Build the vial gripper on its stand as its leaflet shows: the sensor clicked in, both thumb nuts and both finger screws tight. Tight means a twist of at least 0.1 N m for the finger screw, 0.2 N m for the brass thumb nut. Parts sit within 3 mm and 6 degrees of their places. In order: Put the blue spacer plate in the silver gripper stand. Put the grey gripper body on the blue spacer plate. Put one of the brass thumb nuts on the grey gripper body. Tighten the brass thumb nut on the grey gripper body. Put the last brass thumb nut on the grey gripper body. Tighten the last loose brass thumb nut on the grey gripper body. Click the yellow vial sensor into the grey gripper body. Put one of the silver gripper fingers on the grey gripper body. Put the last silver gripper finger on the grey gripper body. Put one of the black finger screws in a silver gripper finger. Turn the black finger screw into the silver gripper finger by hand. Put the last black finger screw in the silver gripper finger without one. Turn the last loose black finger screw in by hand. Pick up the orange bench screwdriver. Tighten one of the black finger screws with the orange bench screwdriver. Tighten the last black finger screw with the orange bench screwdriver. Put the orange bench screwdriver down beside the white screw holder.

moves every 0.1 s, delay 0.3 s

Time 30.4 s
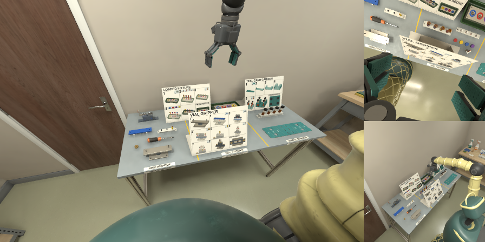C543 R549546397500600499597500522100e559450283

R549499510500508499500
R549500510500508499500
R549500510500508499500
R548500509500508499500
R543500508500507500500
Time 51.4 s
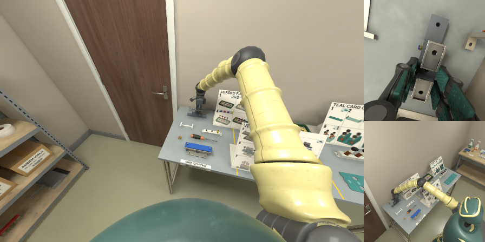C543 R540669463501600500521500598034e565536371

R496487445
R496487445
R497487444499501500500
R496487444
R496488444
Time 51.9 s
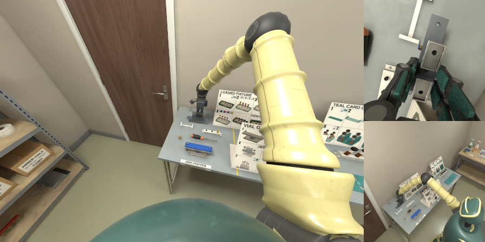C543 R539658439500600501521499598034e568512361

R495488445
R496488445
R496488445
R496487444
R496488446499501500500
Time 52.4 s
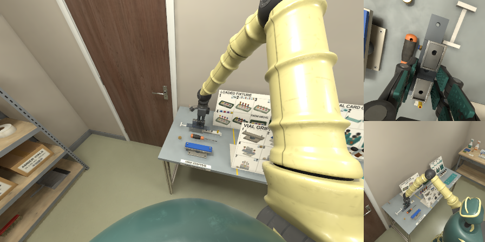C543 R537652409501600501522499598034e565494349

R496490449
R496493455
R497500467
R499507479
R500510491
